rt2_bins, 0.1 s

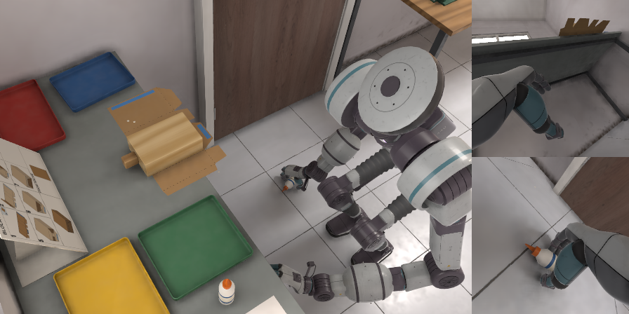R 119 -425 24, -11 -4 -99, 32 -95 0, 63, tips 22 17 153, 30 100 154, 6 100 154. L 636 37 377, 80 -48 -35, -30 17 -94, 101, tips 22 3 153, 30 -118 155, 6 -119 154. Base. Camera 1074 529 2030, -31 -50 -81, -87 49 3

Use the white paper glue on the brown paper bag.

0 128 128 128 128 128 128 164 128 134 127 128 124 128 128 126 128 128 128 128 128 128 128 40 128 128 128 128 128 128 128 128 128 128 128 128
